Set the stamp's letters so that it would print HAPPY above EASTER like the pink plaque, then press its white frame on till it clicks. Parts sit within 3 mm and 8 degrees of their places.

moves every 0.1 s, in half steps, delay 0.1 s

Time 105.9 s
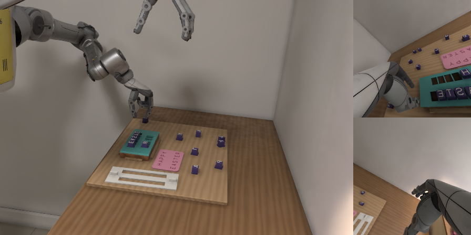C520 R493531481498600498596501473104t509490633i525612635m507613635r489613631e426504415 L474624596499600499405499468015t515471634i517427636m506453581r489457571e403564663

L502494559502466501500
L501496561503466499500
L499498560503468499500
L502502559502468501500
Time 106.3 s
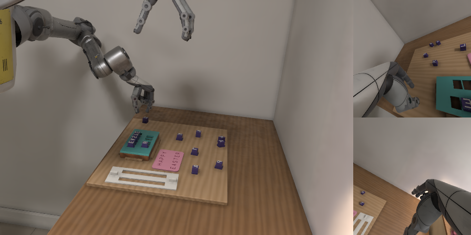C520 R493531481498600498596501473104t509490633i525612635m507613635r489613631e426504415 L475624609499600499416498445015t515471634i517427636m506453581r489457571e399560665

L505502559502468501500e495494501
L503504553501468498500
L503504550501468498500
L502506548502468501500
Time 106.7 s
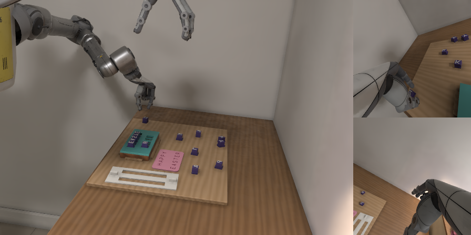C520 R493531481498600498596501473104t509490633i525612635m507613635r489613631e426504414 L476625621499600498432498427015t515471634i517427636m506453581r489457571e396558666

L503506541503468499500
L501510533503468499500e511522493
L500512531502468501500
L501514526502468501500
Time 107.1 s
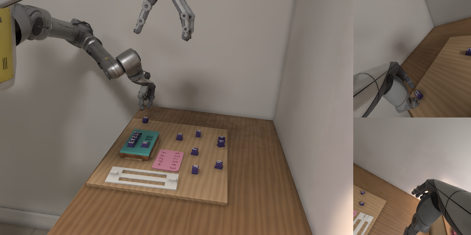C520 R493531481498600498596501473104t509490633i525612635m507613635r489613631e426504414 L477627630499600499452498412015t515471634i517427636m506453581r489457571e396562665

L499518518500468500500
L499522513501474498500
L498528511503484499500
L498526503502492501500
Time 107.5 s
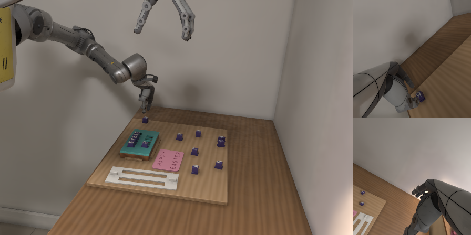C520 R493531481498600498596501473104t509490633i525612635m507613635r489613631e426504414 L477632634499600499471499404015t515471634i517427636m506453581r489457571e398569663

L497522501
L497512501
hold
L497498498
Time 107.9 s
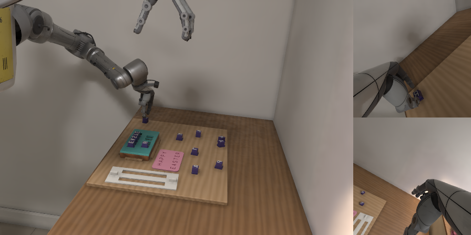C520 R493531481498600498596501473104t509490633i525612635m507613635r489613631e426504414 L477636635499600499473499404015t515471634i517427636m506453581r489457571e398573662

hold
hold
L498502499
L496506500501502498500
L496508500
